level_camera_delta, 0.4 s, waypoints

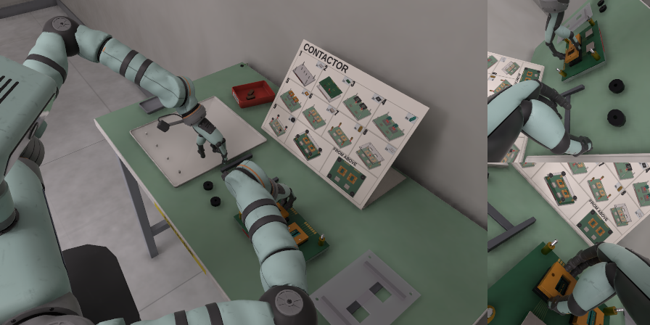R 78 739 580, -1 100 2, 82 -1 57, 38, tips 13 13 105, 18 64 105, 4 64 105. L -83 704 730, 0 100 0, -92 0 40, 33, tips 13 -8 105, 13 -71 106, 5 -37 62. Base. Camera 1647, 0 70 71, 100 0 0

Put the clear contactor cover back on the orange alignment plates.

R501503500501500500485t502529492i500482496m500490498 L500500500t500500500i500500500m500500500 B500500500
